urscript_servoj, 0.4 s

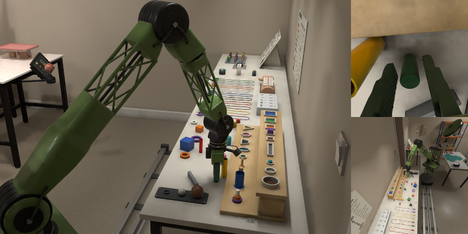R joints 5 41 113 0 25 37, 787 -70 20, 0 0 -100, -67 -74 0, 36. Torso joints 550. Base. Camera -154 -983 826, 58 72 -38, 78 -63 0
servoj([0.0955, 0.7218, 1.9767, -0.0058, 0.4427, 0.6455])
rq_move(168)
set_torso([0.550])
set_base([0.000, 0.000, 0.0000])

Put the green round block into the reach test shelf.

rq_move(227)
set_base([0.000, 0.000, 0.0002])
